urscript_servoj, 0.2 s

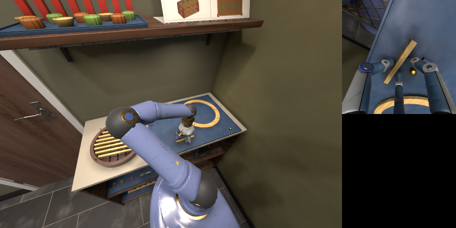R joints -50 53 -86 135 64 62 -78, 361 -95 879, 0 0 -100, 100 2 0, 28, tips 0 -22 146, 19 11 147, -19 11 146. Torso joints 506. Base. Camera 15 124 1531, 65 -23 -73, -33 -94 0
servoj([-0.8722, 0.9296, -1.4957, 2.3500, 1.1184, 1.0855, -1.3594])
rq_move(205)
set_thumb([0.000, -0.022, 0.146])
set_index([0.019, 0.011, 0.147])
set_middle([-0.019, 0.011, 0.146])
set_torso([0.506])
set_base([0.000, 0.000, 0.0000])

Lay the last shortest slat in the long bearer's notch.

rq_move(219)
set_thumb([0.000, -0.018, 0.146])
set_index([0.015, 0.008, 0.147])
set_middle([-0.015, 0.009, 0.146])
